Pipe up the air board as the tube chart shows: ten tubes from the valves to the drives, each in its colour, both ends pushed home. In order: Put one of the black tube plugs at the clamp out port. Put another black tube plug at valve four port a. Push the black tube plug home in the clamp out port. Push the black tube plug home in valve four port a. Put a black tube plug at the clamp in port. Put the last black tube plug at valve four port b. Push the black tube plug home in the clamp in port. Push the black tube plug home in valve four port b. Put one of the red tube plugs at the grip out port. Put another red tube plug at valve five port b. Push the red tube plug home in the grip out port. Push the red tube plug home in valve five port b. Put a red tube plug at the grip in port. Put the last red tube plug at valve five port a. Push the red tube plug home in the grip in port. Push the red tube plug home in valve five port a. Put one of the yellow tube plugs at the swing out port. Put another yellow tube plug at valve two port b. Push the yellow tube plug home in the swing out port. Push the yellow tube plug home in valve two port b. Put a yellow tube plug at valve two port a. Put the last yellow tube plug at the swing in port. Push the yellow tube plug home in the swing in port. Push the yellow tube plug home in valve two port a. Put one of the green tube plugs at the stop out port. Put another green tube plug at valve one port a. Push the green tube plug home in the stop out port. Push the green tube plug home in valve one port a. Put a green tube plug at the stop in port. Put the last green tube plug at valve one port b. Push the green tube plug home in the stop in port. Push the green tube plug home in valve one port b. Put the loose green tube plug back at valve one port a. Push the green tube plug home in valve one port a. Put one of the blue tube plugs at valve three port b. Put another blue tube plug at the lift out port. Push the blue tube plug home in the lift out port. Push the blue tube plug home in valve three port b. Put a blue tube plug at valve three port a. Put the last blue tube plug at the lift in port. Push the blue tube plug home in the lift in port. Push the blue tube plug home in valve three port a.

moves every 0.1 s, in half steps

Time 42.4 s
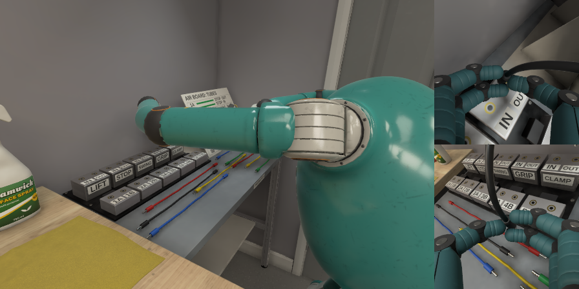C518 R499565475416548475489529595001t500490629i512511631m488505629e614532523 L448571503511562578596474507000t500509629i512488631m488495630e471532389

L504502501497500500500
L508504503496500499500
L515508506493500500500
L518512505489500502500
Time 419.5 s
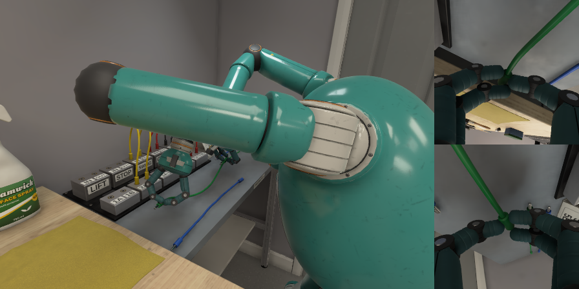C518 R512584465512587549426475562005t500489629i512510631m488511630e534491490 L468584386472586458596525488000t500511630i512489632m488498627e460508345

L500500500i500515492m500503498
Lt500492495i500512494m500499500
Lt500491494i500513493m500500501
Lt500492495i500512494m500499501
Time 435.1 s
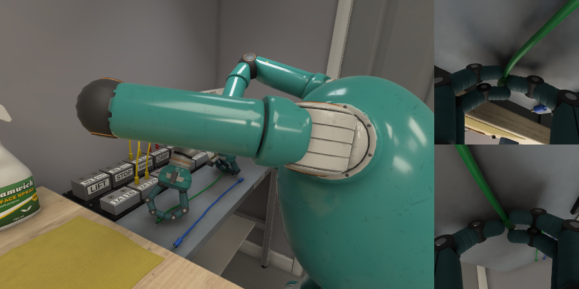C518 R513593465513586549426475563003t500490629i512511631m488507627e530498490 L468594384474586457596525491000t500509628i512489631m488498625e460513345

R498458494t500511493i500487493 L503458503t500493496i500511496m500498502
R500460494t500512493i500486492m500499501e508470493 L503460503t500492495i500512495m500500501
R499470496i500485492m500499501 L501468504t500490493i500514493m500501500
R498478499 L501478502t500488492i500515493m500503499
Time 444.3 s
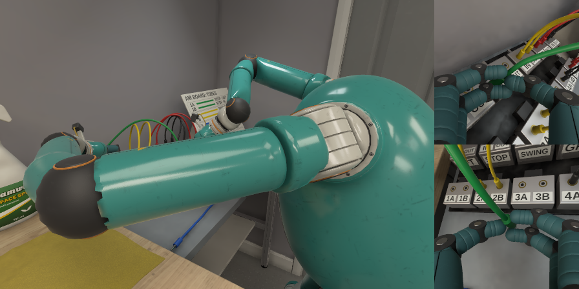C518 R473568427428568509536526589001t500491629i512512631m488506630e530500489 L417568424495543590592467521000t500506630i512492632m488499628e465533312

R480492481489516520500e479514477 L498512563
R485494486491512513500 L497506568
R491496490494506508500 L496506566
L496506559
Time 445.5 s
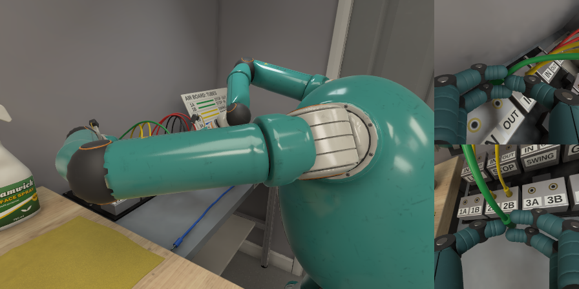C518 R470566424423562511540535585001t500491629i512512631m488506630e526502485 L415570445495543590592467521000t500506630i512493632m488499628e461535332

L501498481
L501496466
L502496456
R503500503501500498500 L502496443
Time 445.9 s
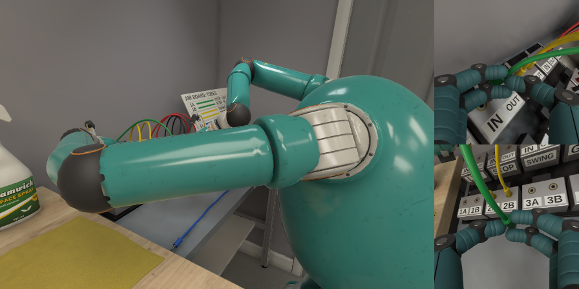C518 R470566424423563511540534585001t500491629i512512631m488506630e526502485 L416569437495543590592467521000t500506630i512493632m488499628e461534326

R506502507505496494500 L504494436
R512504511507492490500 L503492432
R518508518510488483500 L502490437
R522508525510486478500 L503482445
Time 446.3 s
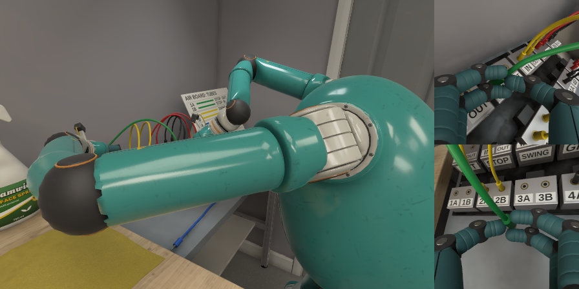C518 R474568427429569510537526589001t500491629i512512631m488506630e528500488 L417568423495543590592467521000t500506630i512493632m488499628e464533313

R523510529512484478500 L504470455e512472461
R525510528514482475500 L502452470
R527512528515480473500 L501440483
R525510528513480473500 L502430493
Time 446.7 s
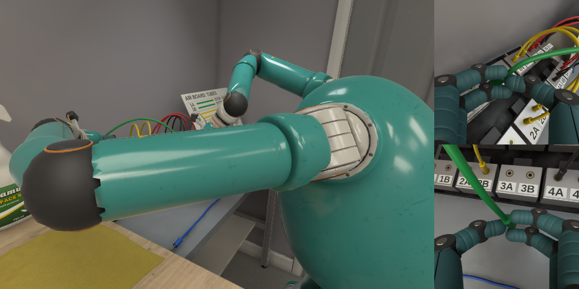C518 R479570433441581508527510596001t500491629i512512631m488506630e534495493 L417557418495543590592467521000t500506630i512493632m488499628e466526307

R525512528514482475500 L499426498
R525510528514482475500 L500422500
R525512528515482473500 L502424499
R525512528515482473500 L507428496496502501500
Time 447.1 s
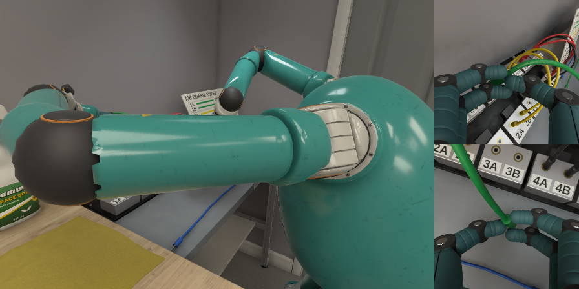C518 R485573439457590509514497599001t500491629i512512631m488506630e538492495 L417540417495543590592467521000t500506630i512493632m488499628e467519306

R525512528514482475500e511482501 L516436489490502503500
R525510528514482475500e509486502 L534452480480504504500
R525512528515482473500 L551466467469506507500t500490493i500512494m500502499
R527516528515482473500t500512490i500480484 L570486455457508510500t500488491i500513493m500504498
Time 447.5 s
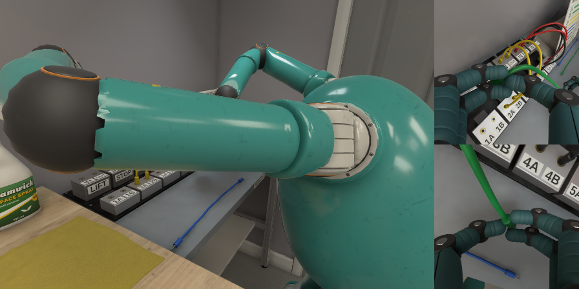C518 R491576445473595514499485599001t500491629i512512631m488506629e539490496 L426531412496558581594475523000t500506631i512493632m488500628e469508304

R527512528514482475500t500514489i500479483m500504504 L581494447450510513500t500487490i500514492m500505497e525440478
R527514528514482475500t500515488i500478482m500502503 L584512446445510512500t500485488i500516490m500506496
R525514528514482475500t500512491i500480484m500505505 L579528450443510512500t500483487i500517489m500508495
R524512526514480475500m500505504 L569550457443512512500t500483486i500518489
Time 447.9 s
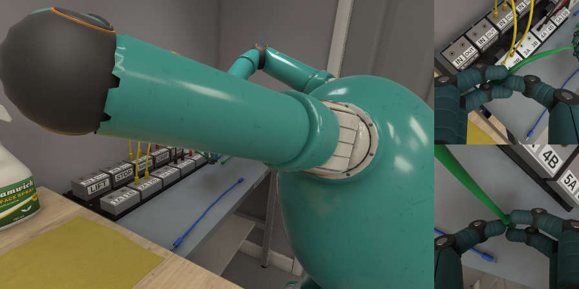C518 R497578451488597520481478596001t500491629i512512631m488506630e539490496 L444536400494585552597494522000t500506630i512493632m488500628e474498301

R524512526516480475500 L560566464443512512500
R524512526516482475500 L552582472443512512500t500483486m500508494
R524512524513482473500 L545592476443512512500e473494558
R524512526513482473500 L542600479443512512500t500484487i500517489m500507495
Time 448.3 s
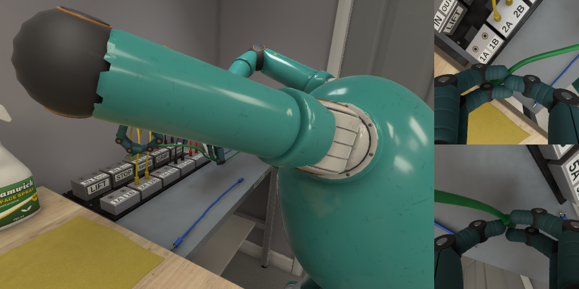C518 R503581456504596529463474589001t500491629i512512631m488506630e537491494 L454554393488598514599510513000t500506630i512493632m488501628e470496309

R524514526514482475500 L542600479443512512500i500518489
R524514526514482475500 L544600479443510512500t500483486i500519488m500508494
R524512524514482475500 L542598479446510514500t500484487i500517489m500507495
R523510522512484478500 L536590481451510512500t500486489i500516490m500505496
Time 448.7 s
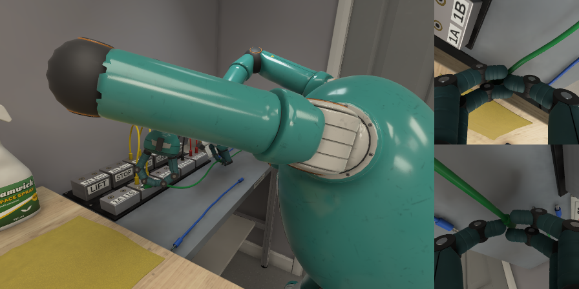C518 R509584462516590540446474580001t500491629i512512631m488506630e534493492 L463575388479595475598522498000t500506630i512493632m488501628e463501328

R518512518511486482500 L531576485459508510500i500516491e487530591
R512518511507492490500 L520552490474504505500t500489492i500514493m500503498e493524562
R506528507505496494500e487514491 L509534495488502503500t500490493i500512493m500502499e496518530
R505540503503498495500e485522492 L505538496492502502500t500491494i500512494m500501499
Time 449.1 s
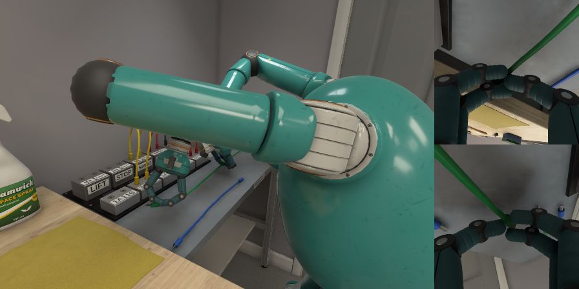C518 R511588464520587545440475576001t500491629i512512631m488506630e532496490 L467585386474588461597524491000t500506631i512493633m488500628e461507342

R502538501501498498500 L505542496494502502500
R502534501 L505544496494500500500
R501520502t500513490i500479483m500504504 L502534499
Rt500515488i500478482m500503503 L500522500
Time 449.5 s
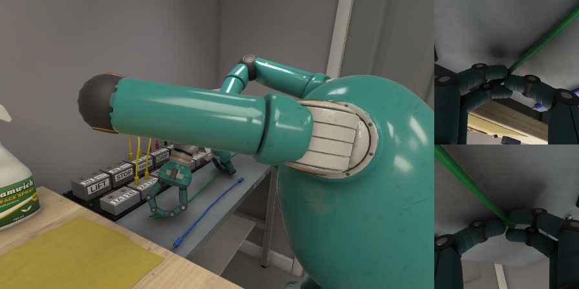C518 R511595465521586546439475575001t500491629i512512631m488506630e530500489 L467594385473586457596525490000t500506631i512493633m488500628e460512346

Rt500514489i500479483 L499514498
Rt500512491i500481484m500505504 Lt500496495i500506495m500497500
Lt500506498i500497497m500489502
Lt500512500i500490497m500486502
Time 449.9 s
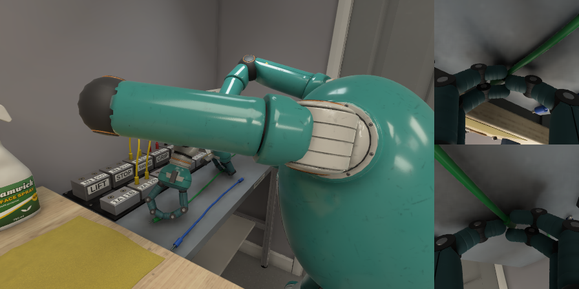C518 R511595465521586546439475575001t500491629i512512631m488506630e530500489 L467595385473587458596525490000t500509629i512492631m488494629e460513346

Lt500513501i500489498m500486502
Lt500509500m500491501
Lt500503499i500496500
hold
hold
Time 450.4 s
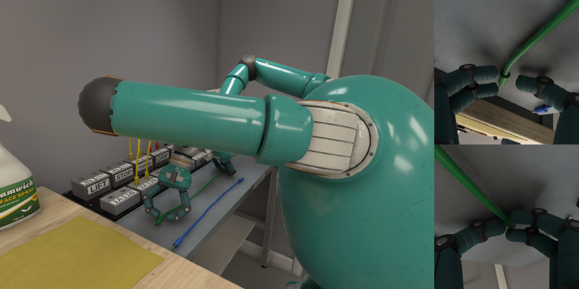C518 R511595465521586546439475575001t500491629i512512631m488506630e530500489 L467595385473587458596525490019t500519629i512482630m488483631e460513346

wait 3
Lt500499500
L500496500i500501501m500501500
L499492498i500500501
L499484496t500498499i500501499m500502499
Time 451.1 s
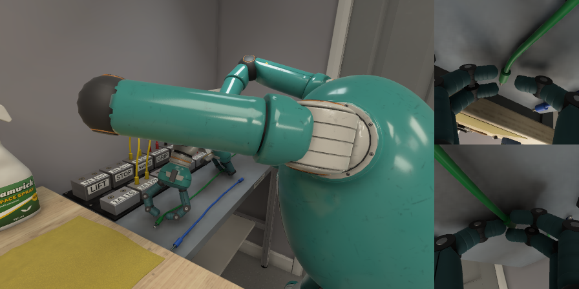C518 R511595465521586546439475575001t500491629i512512631m488506630e530500489 L467594385473587458596525490018t500518629i512482631m488484631e460513346

L496480495t500500501i500501500m500501500
L496478495t500498499i500502499m500502499
L496478495t500497499i500504499m500503499
L499482496t500500501i500501500m500499500
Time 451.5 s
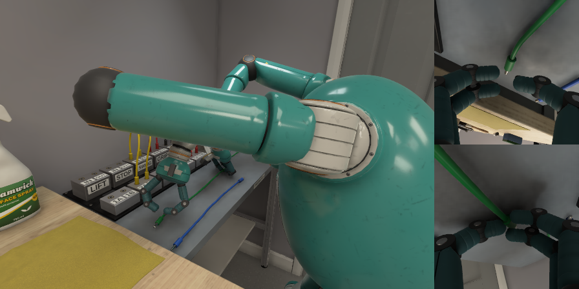C518 R511594465521586546439475575001t500491629i512512631m488506630e530500489 L467589384473587458596525490013t500515628i512485630m488486630e460510344

L499488496t500501501
Lm500498501
hold
hold
L500500500500496500500
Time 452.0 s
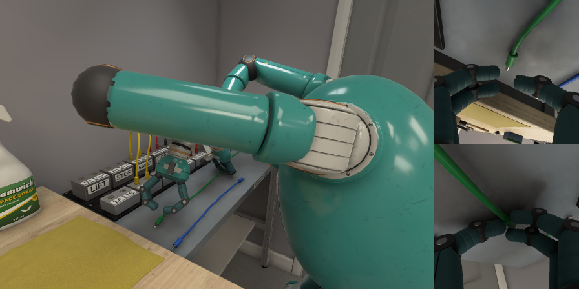C518 R511595465521586546439475575001t500491629i512512631m488506630e530500489 L467588383473587458596525490015t500517629i512485630m488484631e460509343

L500500500500488500500
L498500499500480500500
L498500499500474500500
L498500499500478500500
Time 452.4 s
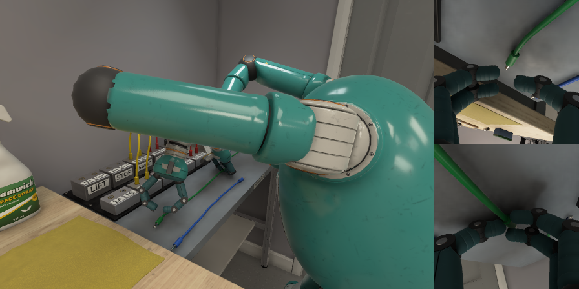C518 R511595465521586546439475575001t500491629i512512631m488506630e530500489 L466588383479587454597525503016t500517629i512485630m488484631e460510343

L499500498500484500500
hold
L500500500
hold
hold
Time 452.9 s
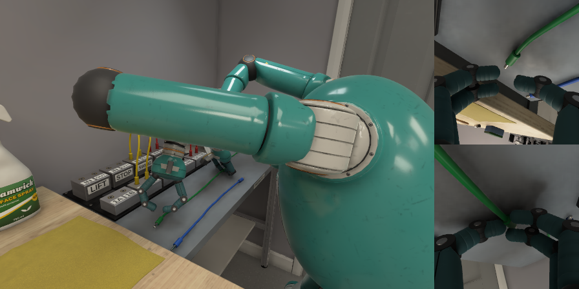C518 R511594465521586546439475575001t500491629i512512631m488506630e530500489 L466588383482587453596525509016t500517629i512485630m488484631e460510343

L500506500
L502514499
L502524499
L500530500
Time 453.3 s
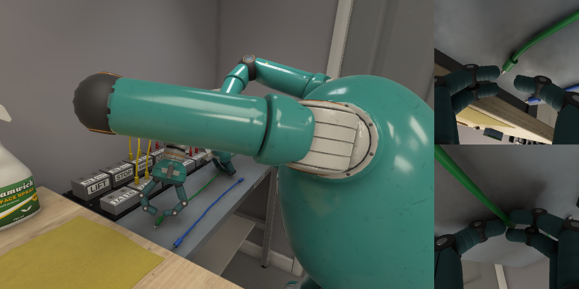C518 R511594465521586546439475575001t500491629i512512631m488506630e530500489 L467592383482586453596525509016t500517629i512485630m488484631e460512343

L500528500
L501522498
L500514500
L500508500
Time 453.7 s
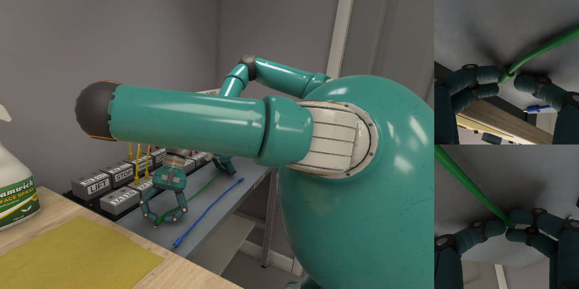C518 R511594465521586546439475575001t500491629i512512631m488506630e530500489 L467596383482586453596525509015t500517629i512485630m488484631e460515344

L500504500
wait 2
L500504500t500501501
L500506500t500496501i500504501m500504500
Lt500495501m500505500
Li500505500m500505500
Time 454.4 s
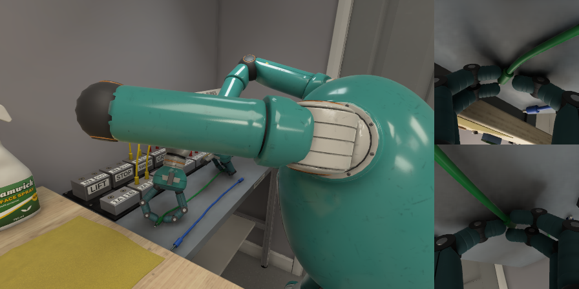C518 R511594465521586546439475575001t500491629i512512631m488506630e530501489 L467596383483587453597524509012t500515629i512486631m488485631e460515344

L498506499t500496501i500506500m500499500
Lt500501500
Lt500499498i500503498m500503498
Lt500492494i500507496m500510496
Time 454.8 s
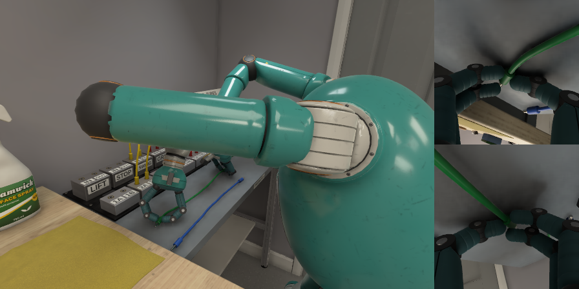C518 R511595465521586546439475575001t500491629i512512631m488506630e530501489 L466596383482587453596525509007t500512629i512490631m488486631e460515344

Lt500486490i500511493m500514493
Lt500485490i500513493m500513493
R500500500 Lt500485490i500514493
Lt500485490m500511494
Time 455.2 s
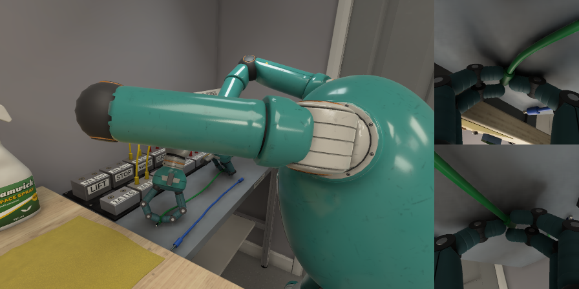C518 R511595465521586546439475575001t500491629i512512631m488506630e530501489 L467597383482587453596525509004t500511629i512489630m488491629e460515344

hold
Lt500485489
hold
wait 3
L500500500
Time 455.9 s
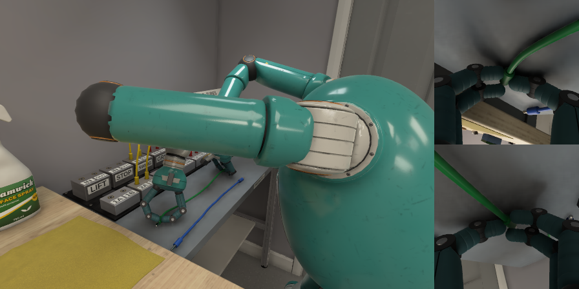C518 R512595465521586546439475575001t500491629i512512631m488506630e530501489 L467596383482587453596525509003t500511629i512489630m488491629e460515344

L502494499
R500496500 L502482501
R500492500 L501472502500504500500t500487491i500511494m500508496
R499482498 L501466502500510500500t500489493i500510495m500506497
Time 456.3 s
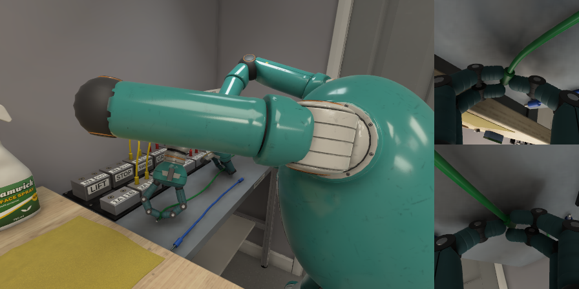C518 R511593465521586546439475575001t500491629i512512631m488506630e530500490 L467592383481587454597525507003t500511629i512490630m488491630e460513344

R499472498 L501464502498516501500e504470499
R498464499 L502466501498520501500
R498464499 L502472501500520500500
R499472498 L502482501500518500500
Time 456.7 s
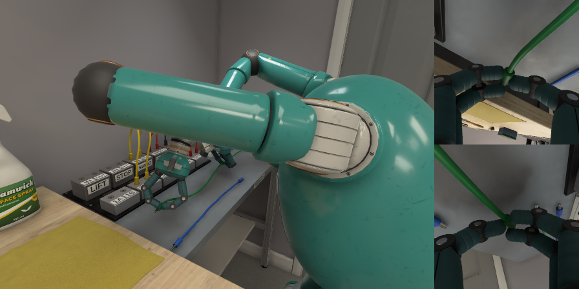C518 R511586464521587545439475575001t500491629i512512631m488506630e532496490 L467586383475586456597525494003t500511629i512490631m488491630e461508343

R499478498 L501488502500512500500
R499486498 L500494500500506500500
hold
hold
hold
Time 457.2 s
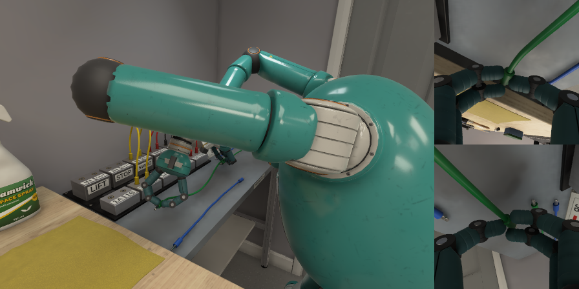C518 R511584464521587546439475575001t500491629i512512631m488506630e533494490 L467584383473586458596525489003t500511629i512490631m488491630e461506342

R500508500 L498510499500494500500
R500516500 L497520497500488500500
R501524502 L496532495500480500500
R501530502 L496538495500474500500
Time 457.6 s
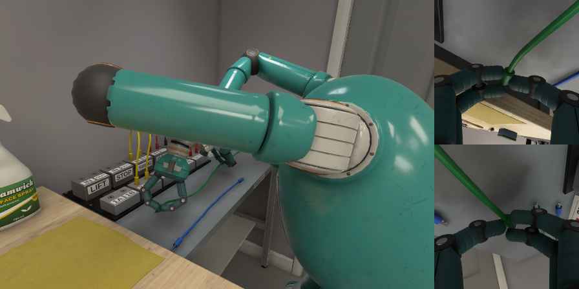C518 R511587464521586546439475575001t500491629i512512631m488506630e532496490 L466588383477586455597525498003t500511629i512490631m488491630e460509343

R501534502 L497538497500478500500
R501534502 L499532496500486500500
R502526501 L499522498
R502518501 L499514498t500491494i500508496m500505498
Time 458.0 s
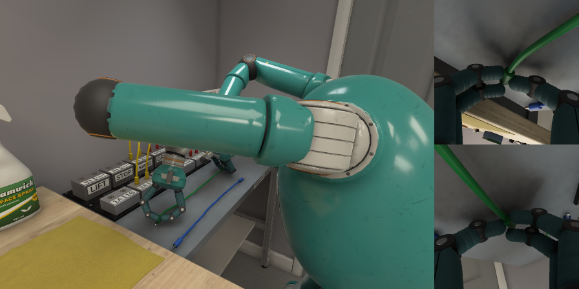C518 R511593464521586546439475575001t500491629i512512631m488506630e530500490 L466595382482586453596525509003t500511629i512490631m488491630e460514344

L500506500t500497498i500503499m500502499
Lt500501500i500499500m500499500
R500500500 Lt500502500i500498500m500498500
Lt500504500i500496500m500496500
